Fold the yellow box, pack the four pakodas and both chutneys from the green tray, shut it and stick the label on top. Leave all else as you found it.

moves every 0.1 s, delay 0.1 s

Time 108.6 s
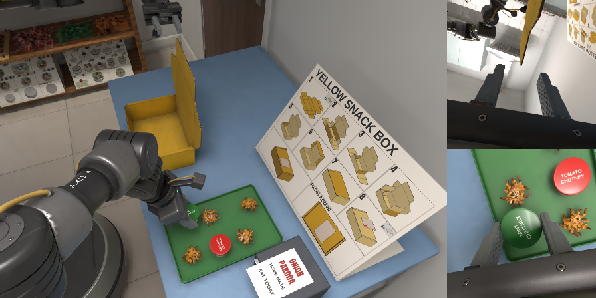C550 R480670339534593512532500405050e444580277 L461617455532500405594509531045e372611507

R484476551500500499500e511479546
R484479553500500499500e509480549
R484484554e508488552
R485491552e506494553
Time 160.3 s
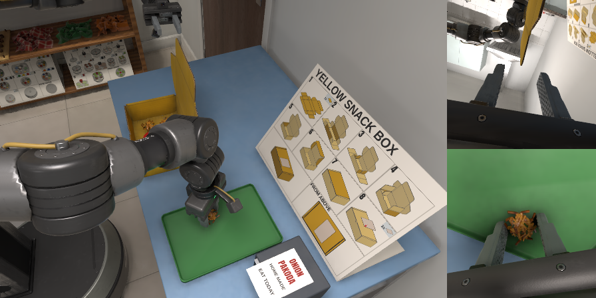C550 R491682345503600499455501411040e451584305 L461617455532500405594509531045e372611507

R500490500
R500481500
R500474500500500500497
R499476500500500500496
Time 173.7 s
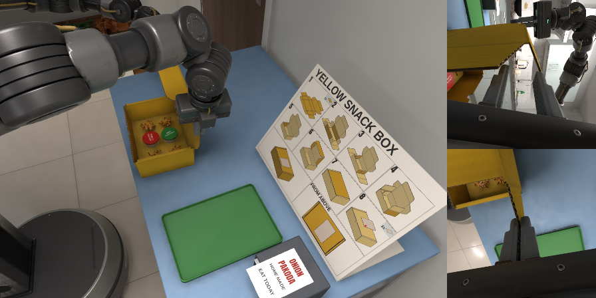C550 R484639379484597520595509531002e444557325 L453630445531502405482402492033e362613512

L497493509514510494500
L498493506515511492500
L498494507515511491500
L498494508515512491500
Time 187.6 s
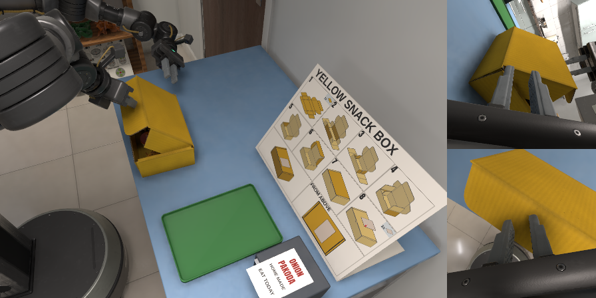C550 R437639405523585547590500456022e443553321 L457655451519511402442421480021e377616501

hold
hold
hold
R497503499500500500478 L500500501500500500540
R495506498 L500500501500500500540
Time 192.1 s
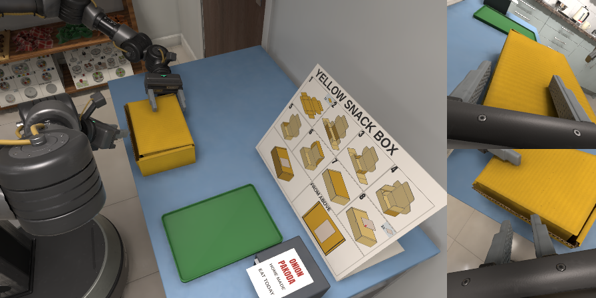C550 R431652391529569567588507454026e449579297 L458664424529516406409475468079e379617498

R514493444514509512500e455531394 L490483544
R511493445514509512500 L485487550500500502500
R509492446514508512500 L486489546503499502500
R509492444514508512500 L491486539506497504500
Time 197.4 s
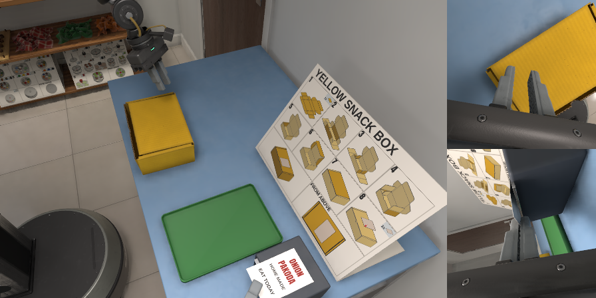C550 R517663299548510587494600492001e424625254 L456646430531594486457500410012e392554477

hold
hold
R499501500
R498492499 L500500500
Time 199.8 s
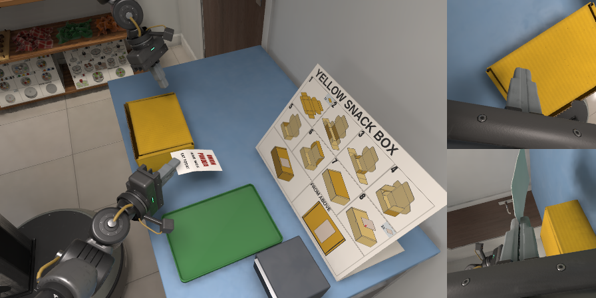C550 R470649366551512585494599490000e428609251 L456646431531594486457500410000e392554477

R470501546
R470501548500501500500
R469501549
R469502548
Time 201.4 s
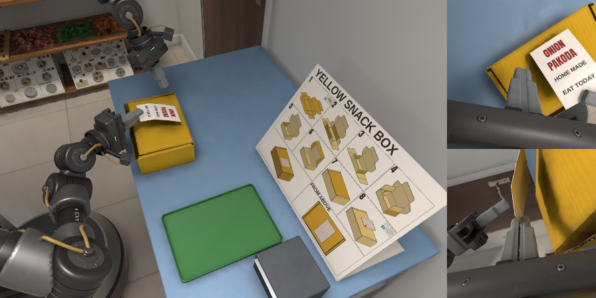C550 R442651409554512584494599490000e435639295 L456646431531594486457500410000e392554477

hold
hold
hold
hold
R500506501 L495504485
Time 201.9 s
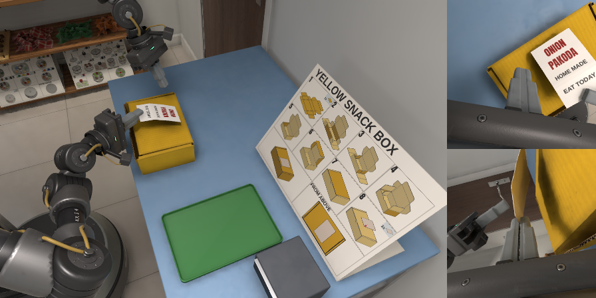C550 R442651408554512584494599490000e435639294 L456646431531594486457500410000e392554478

R500512502500499500500 L491509470
R500517502 L491516462500501500500
R499517500 L496519465e515509476
R498519500 L499522469
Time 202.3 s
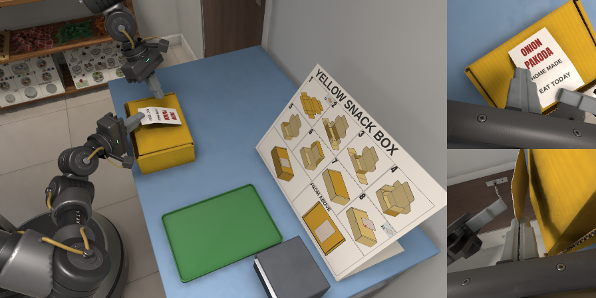C550 R442656409553512584494599490000e434640294 L454650420531594485457500410000e395555473

R497518500 L500522473
R498513500 L500515482
hold
hold
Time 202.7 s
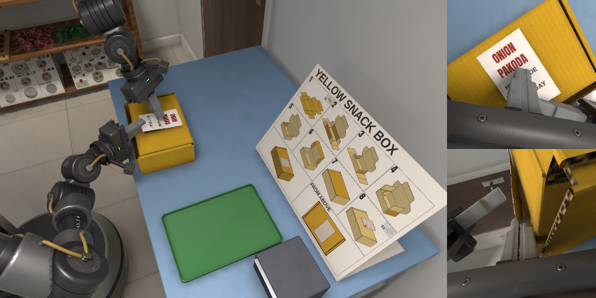C550 R442661409553512584494599490000e432644295 L454657411531594486457500410000e400560465

L499500500
hold
R500499500500500500514 L499504500
R500496500 L498511500
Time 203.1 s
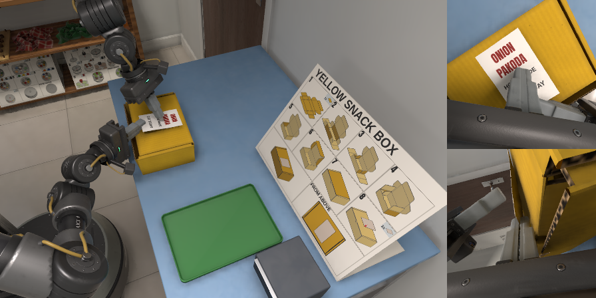C550 R442661409553512584494599490000e432644294 L454657411531594485457500410000e401561464

R500495500 L497517500
L497519500
L498515500
hold
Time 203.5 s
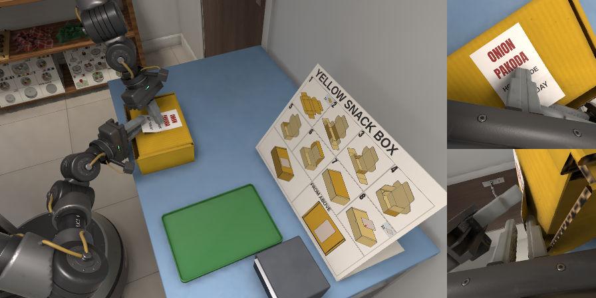C550 R442660409553512584494599490014e432643294 L453664411531594485457500410000e402564465

R496498495 L499505501
R490497487e497501490
R486496479
R484495477
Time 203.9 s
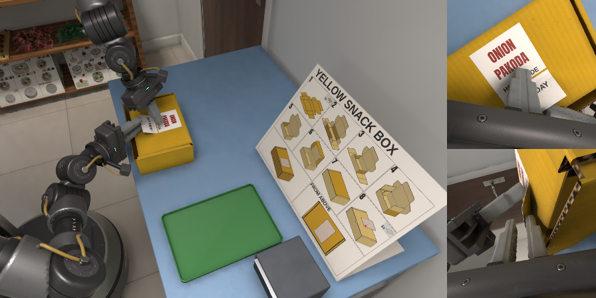C550 R439659406553512584494599490014e432644293 L453664411532594485457500410000e402565465

R480491475
R475484472
R475481472 L499503500
R480484477e486510484 L498499500
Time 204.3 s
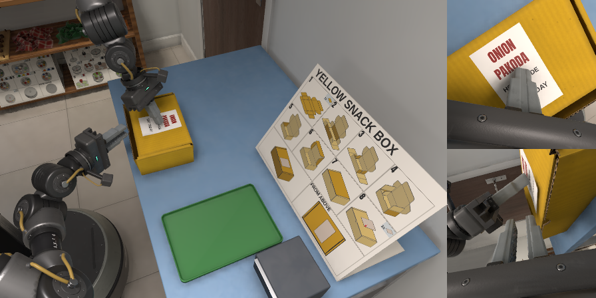C550 R430655395553512584494599489014e427647285 L453664411532594485457500410000e402565465

R485487483 L496495500
R486488486501500500500e480514485 L497492500
R487489487e464522476 L494491499
R491494491e469518479 L483496494
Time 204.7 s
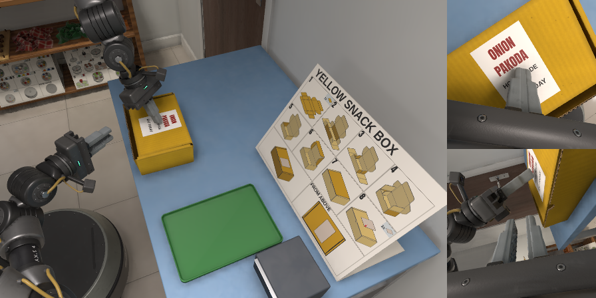C550 R424649388553512584494599490014e416654276 L451662411531594485457500410000e401563465

R497498495e485508489 L475503492
L479511494
L490514498
hold
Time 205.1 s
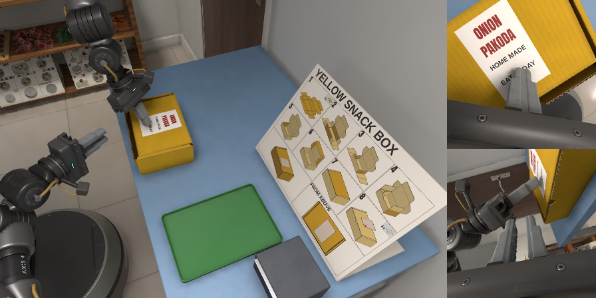C550 R423648386553512584494599490014e413656273 L444664409532594485457500410000e401564465

L499502500
L501495500
L508489503
L525488508
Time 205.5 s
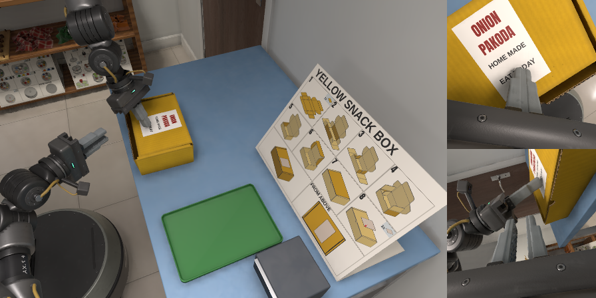C550 R423649386553512584494599490014e413656273 L444663408531594485457500410000e401564465

L537494513e502500495
L541501514
L534505512
L519510507
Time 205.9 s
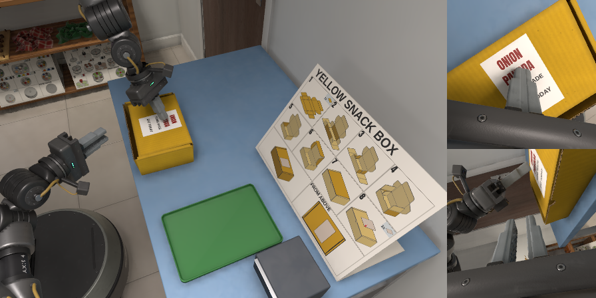C550 R423648386553512584494599490014e413656273 L458661413531594485457500410000e401563464

L507511502
L500508499
L499501499
L499489499
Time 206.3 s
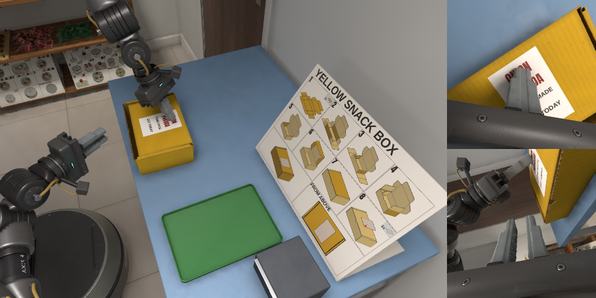C550 R423648386553512584494599490014e413656273 L461664414532594485457500410000e403567464

L499479500
L499480500
L498491500
hold
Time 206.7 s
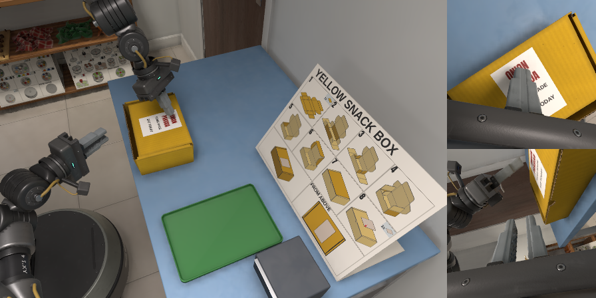C550 R423648386553512584494599490014e413656273 L461658414531594485457500410000e401563464

hold
hold
hold
hold
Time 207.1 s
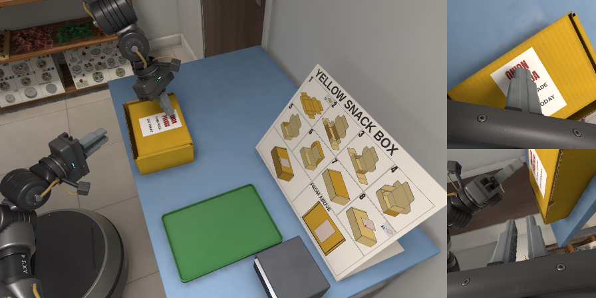C550 R423648386553512584494599490014e413656273 L461658414531594485457500410000e401563464

L500500499
R500500500
hold
hold
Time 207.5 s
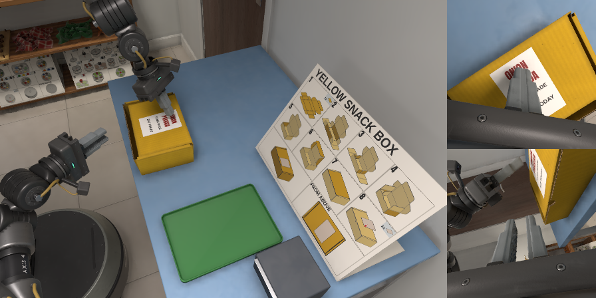C550 R423648386553512584494599490014e413656273 L461658414531594485457500410000e401563464

R500500500500500500540 L490485511500500500540
R500500500500500500540 L479471521500500500540
R499500500500500500540 L471462530500500500540
R498499501500500500533 L465465531500500500540e470469535
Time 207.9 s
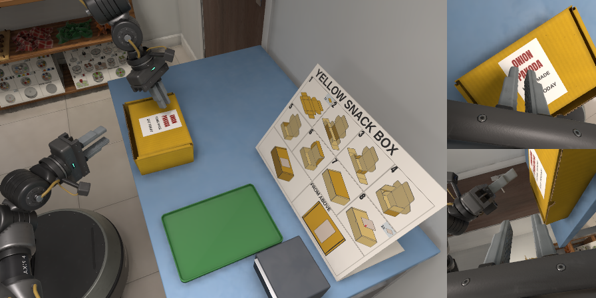C550 R423649386553512584494599490034e413656273 L456651419531594485457500410017e398558468

L461470532500500501535e466471536
L459475530
L457477530
L456477530
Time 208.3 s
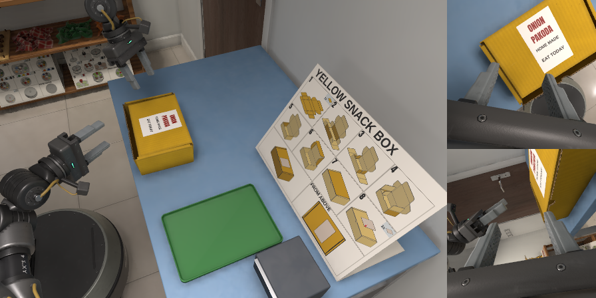C550 R423648386553512584494599490060e413656273 L441640431531594485457500410060e386547482

L456477530
R500500500 L459478528
L473486518e471489518
L488494507
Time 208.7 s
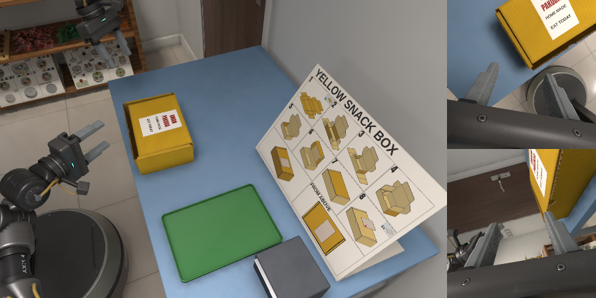C550 R423648386553512584494599490060e413656273 L424631442531594485457500410060e369541495

hold
hold
L501500500500500500500
hold
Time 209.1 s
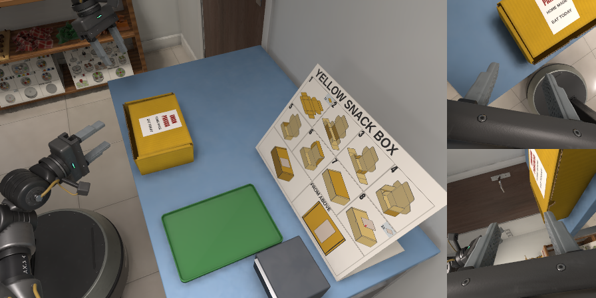C550 R423648386553512584493599490060e413656273 L423630442530594485457500410060e366540497

hold
hold
hold
hold
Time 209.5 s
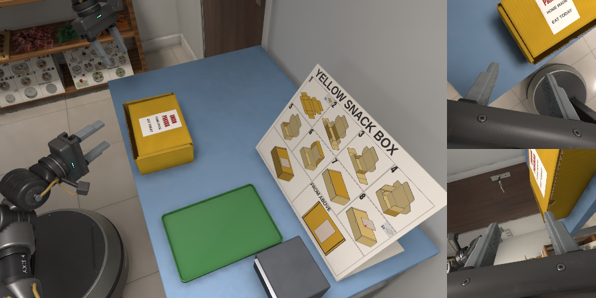C550 R423648386553512584494599490060e413656273 L423630443531594485457500410060e366540497

hold
hold
hold
hold
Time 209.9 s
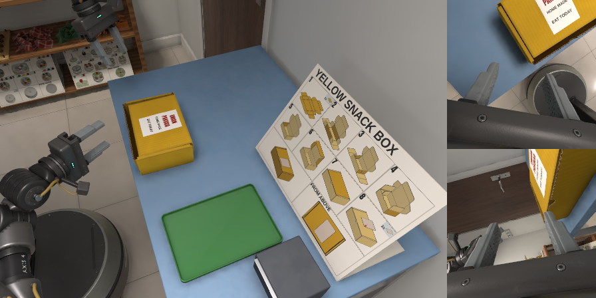C550 R423648386553512584494599490060e413656273 L423630443531594485457500410060e366540497

hold
hold
hold
hold
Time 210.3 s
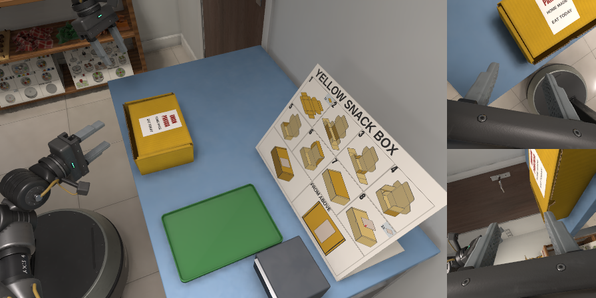C550 R423648386553512584494599490060e413656273 L423630443531594485457500410060e366540497

done
